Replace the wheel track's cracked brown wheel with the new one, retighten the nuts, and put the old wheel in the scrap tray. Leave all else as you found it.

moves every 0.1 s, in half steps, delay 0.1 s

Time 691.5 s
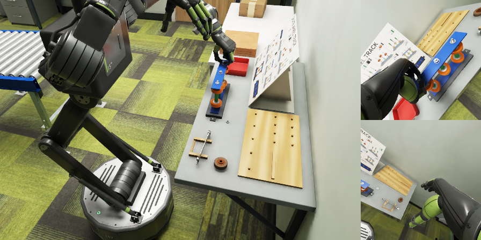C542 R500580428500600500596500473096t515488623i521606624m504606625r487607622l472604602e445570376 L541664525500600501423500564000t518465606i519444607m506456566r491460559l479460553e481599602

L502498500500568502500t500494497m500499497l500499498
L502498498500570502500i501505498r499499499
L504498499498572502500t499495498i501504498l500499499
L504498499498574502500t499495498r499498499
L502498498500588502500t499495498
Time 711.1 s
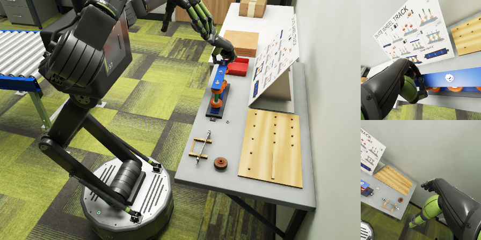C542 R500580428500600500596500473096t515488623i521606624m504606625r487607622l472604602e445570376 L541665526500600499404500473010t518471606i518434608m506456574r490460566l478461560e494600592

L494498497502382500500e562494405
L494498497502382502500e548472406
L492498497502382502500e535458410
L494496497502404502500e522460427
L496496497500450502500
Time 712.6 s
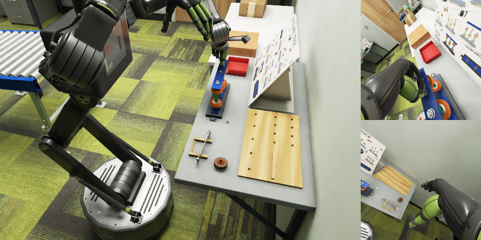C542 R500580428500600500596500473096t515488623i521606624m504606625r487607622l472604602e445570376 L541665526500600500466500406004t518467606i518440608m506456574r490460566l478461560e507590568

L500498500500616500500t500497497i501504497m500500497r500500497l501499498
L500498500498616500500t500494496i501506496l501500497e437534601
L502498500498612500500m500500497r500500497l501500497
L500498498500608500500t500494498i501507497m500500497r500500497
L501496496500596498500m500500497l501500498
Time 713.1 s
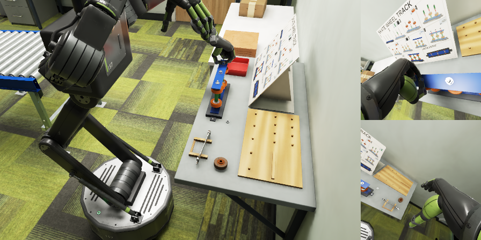C542 R500580429500600500596500473096t515488623i521606624m504606625r487607622l472604602e445570376 L541665526499600500401499484001t518466605i519442607m506456571r490460563l479461557e492595592

L501496496498584498500i501507497m500500497r500500497l500500498e455516541
L498498498498578500500m500500497l500500498
L498498498498574500500m500500497r500499497l500500498
L499498496498570500500
L501498496500566500500m500500497r500499498l500499498
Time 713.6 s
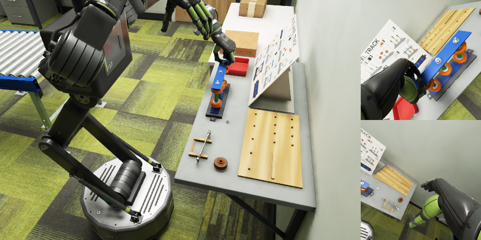C542 R500580428500600500596500473096t515488623i521606624m504606625r487607622l472604602e445570376 L541665526500600501420499560001t517465605i518443607m506456566r490460559l479461554e481599602

L501498496500566500500
L499498496500570500500m500499498r500499498
L499498496500572500500
L499498496500574500500r500499499l500499499
L497498495500586500500
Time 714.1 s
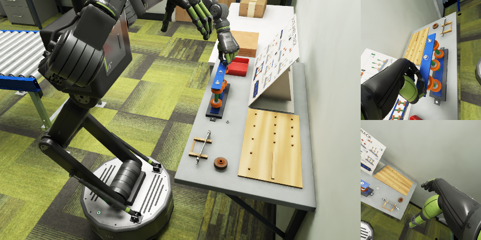C542 R500580429500600500596500473096t515488623i521606624m504606625r487607622l472604602e445570376 L542665525500600500470500596002t518466606i519443607m506455563r490458557l478460552e485601600

L495498495500602500500e560504443
L495498495500614500500
L493498495502618500500e571504414
L493500495502618500500e566500407
L492498497502618500500e558498406
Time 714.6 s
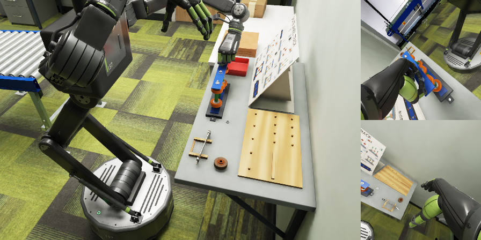C542 R500580428500600500596500473096t515488623i521606624m504606625r487607622l472604602e445570376 L541665525501600499560500580002t518466606i519443607m506455563r490458556l478459551e500603585

L492498499502618500500e547496410
L492498499504620501500e536494419
L492498501504620501500e525492433
L492498501504616501500i501506498r500499499e516492450
L494498501504580499500t500498499i501502499e509494471
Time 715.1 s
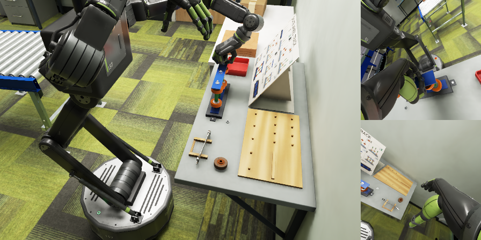C542 R500580428500600500596500473096t515488623i521606624m504606625r487607622l472604602e445570376 L540665524500600498599500484002t518466606i519443607m506455563r490458556l478459551e510601565

Lt500501500i500499500r500501500
L496498501504506501500t500503501i500497500r500501501
L496498501504502501500t499505501i499496500
Lt499506501i499493500m500501504r500501502l500500502
Lt499504500m500502507r500501506l500501503
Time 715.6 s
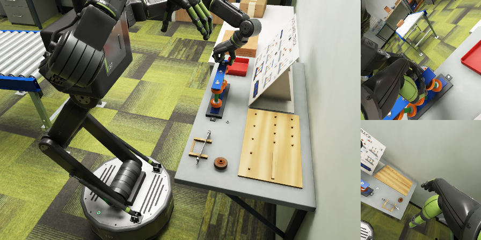C542 R500580428500600500596500473096t515488623i521606624m504606625r487607622l472604602e445570376 L540665525499600499587500451006t519469607i519440607m506455563r490458556l478459551e511600561

Lt499500499i499497500m500501509r500501505l501502506
L498498500500496498500l500501504
L500498500500460498500m500499504r500500502l500500502
L500498498500416500500r500500502l500500502e494512521
L502498500500390500500m500500502
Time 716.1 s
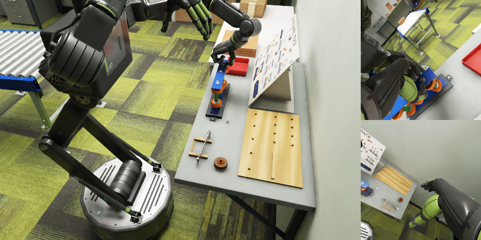C542 R500580428500600500596500473096t515488623i521606624m504606625r487607622l472604602e445570376 L540665524500600500592500461011t517471606i518435607m506457572r490459562l478460556e511601562

L502498500500384500500r500500502e478510557
L502498500498382500500r500500502l501500501
L502496500498382500500l501500501e456498582
L500496502498382500500
L500496502500384498500i500500501l500500501
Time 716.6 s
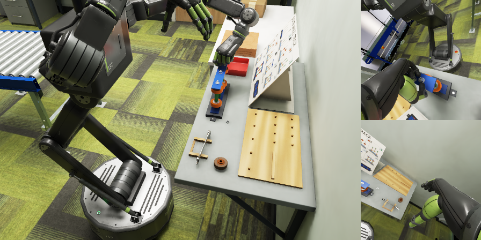C542 R500580428500600500596500473096t515488623i521606624m504606625r487607622l472604602e445570376 L541665524500600501578500562010t517471606i518435607m506457574r490459565l479461559e504603578

L500496502500386498500e434492578
L500496500498388498500
L500498500496400497500
L498498500498414498500
L498498500498424500500e465490527
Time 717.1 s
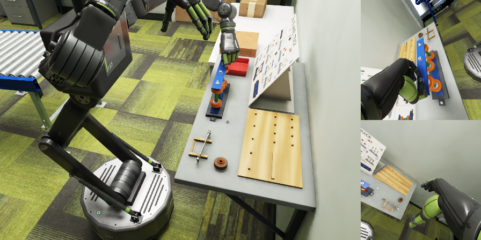C542 R500580428500600500596500473096t515488623i521606624m504606625r487607622l472604602e445570376 L542665525500600501487499599010t517471606i518435608m506457574r490459566l479461559e487602598

L498498500498430500500
L496498501500432500500e482500513
L496498501500432500500e490518509
L496498501500432500500e500526502
L498498502500426500500
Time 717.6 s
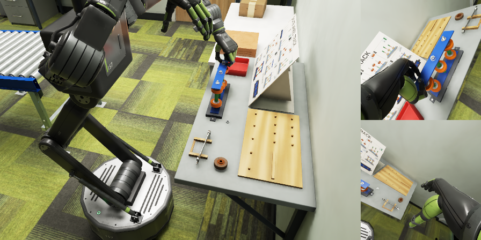C542 R500580428500600500596500473096t515488623i521606624m504606625r487607622l472604602e445570376 L542665525500600500429500570010t517471606i518435608m506457574r490459566l479461559e481602603

L498498502500418498500
L498498500502412498500
L498498500502402500500
L498498500500392500500
L496498499500386500500i499500499
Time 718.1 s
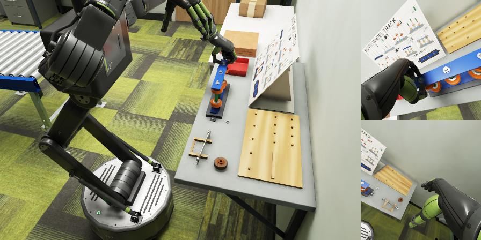C542 R500580428500600500596500473096t515488623i521606624m504606625r487607622l472604602e445570376 L541665526500600500400500500010t517471606i518435608m506457574r490459566l479461560e489603597

L494498499502384500500e574488407
L492498499502384502500i500500499e565486403
L492496497502382502500i500500501e552470403
L492498497502382502500i500500501e540456407
L494496497502394500500e527462421
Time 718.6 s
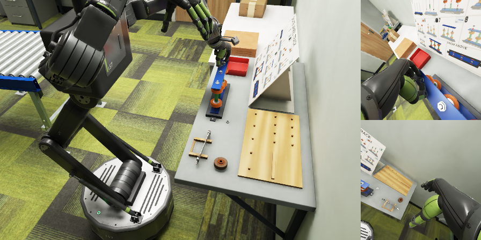C542 R500580428500600500596500473096t515488623i521606624m504606625r487607622l472604602e445570376 L540665526500600499453499412010t517471606i518435607m506457574r490459566l479461560e506599574

L496496499502436500500
L498496500500478502500
hold
hold
L498498502t500495501i500505500
